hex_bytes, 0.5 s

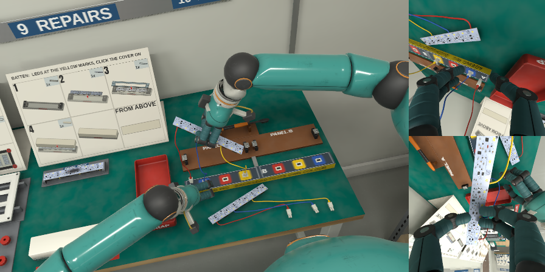R -76 686 586, -43 90 11, -9 9 -99, 12, tips 0 -18 130, 12 11 129, -12 9 131. L -112 836 497, 19 83 53, -91 35 -23, 50, tips 0 32 145, 12 -30 146, -12 -41 147. Base. Camera 910, -8 76 64, 99 10 0

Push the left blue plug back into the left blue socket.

7BE98F79F81F7B2818FEC80080080080080080080080080066DA215F191D82296AA36800800800800800800800846800800800800
